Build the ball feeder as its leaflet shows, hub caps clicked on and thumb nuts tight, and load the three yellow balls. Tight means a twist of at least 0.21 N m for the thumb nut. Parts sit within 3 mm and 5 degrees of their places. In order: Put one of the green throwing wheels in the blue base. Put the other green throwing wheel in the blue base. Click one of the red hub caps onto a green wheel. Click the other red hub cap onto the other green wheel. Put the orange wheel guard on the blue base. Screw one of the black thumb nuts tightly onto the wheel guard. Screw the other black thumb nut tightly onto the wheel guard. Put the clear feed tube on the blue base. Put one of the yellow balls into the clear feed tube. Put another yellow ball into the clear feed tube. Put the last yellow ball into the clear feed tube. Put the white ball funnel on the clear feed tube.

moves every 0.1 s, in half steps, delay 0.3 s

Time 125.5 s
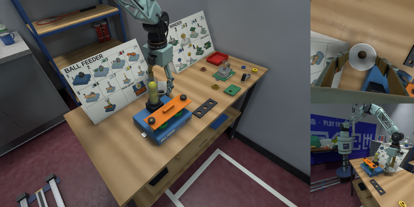C544 R495643428500600498578499437108e443486349

R497412497
R496394490
R495390480
R495394472
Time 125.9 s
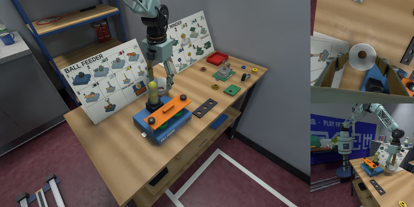C544 R495632427501600499578499437107e441477346

R497396470
R498398472
R498400474
R497404467
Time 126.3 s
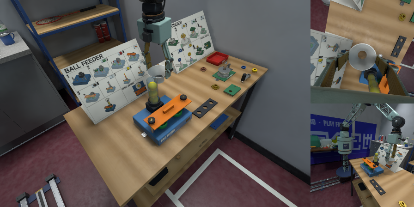C544 R494608422501600500578499437107e438458338

R492412453
R487424436
R483438420
R483456412
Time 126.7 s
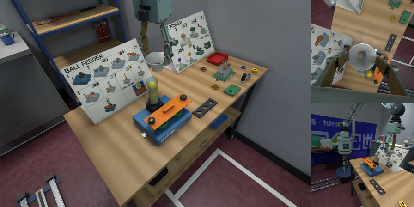C544 R493588414501600499578499437107e434443329

R482472410
R483496423
R488520446
R494534470
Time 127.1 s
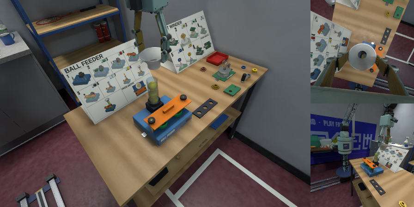C544 R489577396501600500578499437107e429426315

R498530486
R499520496
R499514499
R500510500
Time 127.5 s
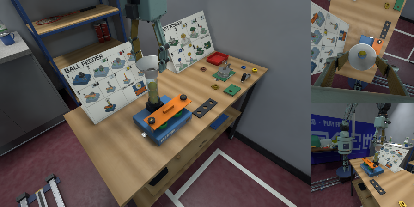C544 R487582388500600498578499437107e430425313

hold
hold
hold
R499502499
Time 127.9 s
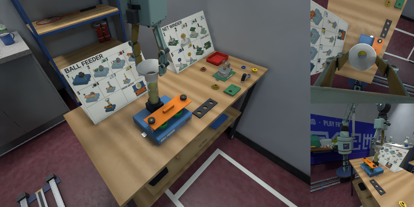C544 R487585388500600498578499437107e431426314

R499506499
R500512500
R500514500
R501516501
R500514503
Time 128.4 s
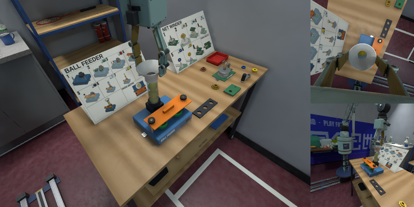C544 R487586388500600498578499437107e431427314

R499514501
R499510499
R500506500
R500504500
